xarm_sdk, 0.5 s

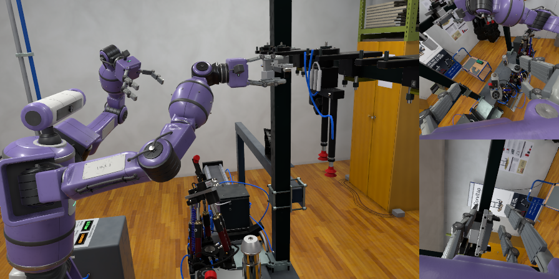R 792 -39 1614, 100 -1 0, 0 0 -100, 60. L 359 220 1554, 64 -54 -54, -72 -68 -17, 128. Camera 448 -1117 1718, 9 95 -29, 99 -12 -6
right.set_servo_cartesian([792.4, -38.6, 1613.7, -89.9, 0.0, -90.9])
right.set_gripper_position(399)
left.set_servo_cartesian([358.8, 220.2, 1553.6, -162.4, -55.3, -61.2])
left.set_gripper_position(850)

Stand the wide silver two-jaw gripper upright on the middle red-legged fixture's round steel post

right.set_servo_cartesian([821.5, -38.3, 1614.7, -89.7, 0.0, -90.7])
left.set_servo_cartesian([358.3, 220.0, 1554.0, -162.3, -55.4, -61.3])
